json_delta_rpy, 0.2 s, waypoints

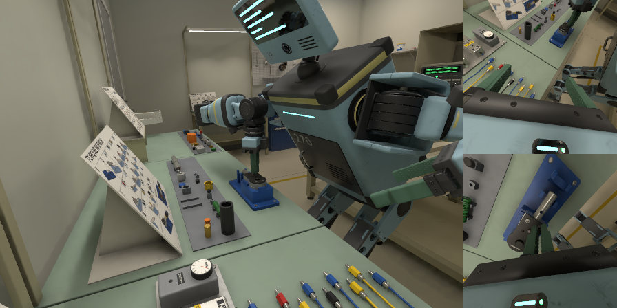R 314 -42 83, 0 -1 -100, -67 -74 1, 7. L 274 405 195, 34 -75 -58, -91 -41 0, 110. Base. Camera 631 651 368, -31 -91 -28, -94 34 -6

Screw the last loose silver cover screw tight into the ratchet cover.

{"right": {"grip": 0.19}, "left": {"position": {"x": -0.1, "y": 0.4, "z": -0.2}}}
